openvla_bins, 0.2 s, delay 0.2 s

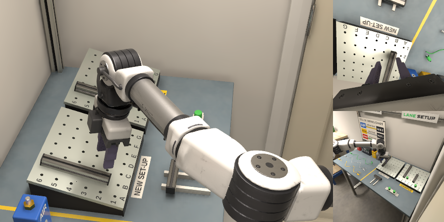R -128 91 1090, -20 76 61, 34 64 -69, 42. Camera 882, 1 -76 -64

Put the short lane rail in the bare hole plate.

144 128 130 133 109 105 97
